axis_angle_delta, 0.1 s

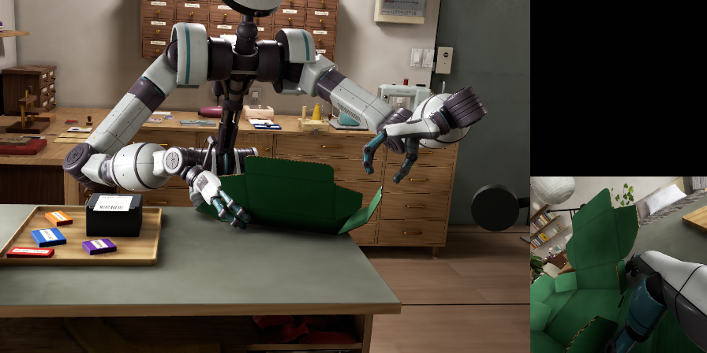R 699 -110 885, 28 82 -50, 95 -32 0, 119, tips 21 -28 143, 29 146 141, 6 148 141. L 805 211 1014, -9 -29 -95, 26 92 -30, 55, tips 22 -20 153, 30 -96 155, 6 -96 154. Base. Camera 2173 -510 1361, -93 27 -24, 27 96 6

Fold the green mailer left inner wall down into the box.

right position: 0.0 0.0 0.0; rotation: 0.40 -0.84 0.35 0.1; thumb: 0.0 -0.7 -0.3; index: 0.0 0.5 -0.2; middle: 0.0 0.3 -0.1
left position: 0.7 2.0 -0.2; rotation: -0.09 -0.17 -0.98 2.5; gripper: 5.5; thumb: 0.0 -0.1 0.0; index: 0.0 0.0 0.0; middle: 0.0 0.0 0.0
base: 0.0 0.0 0.0
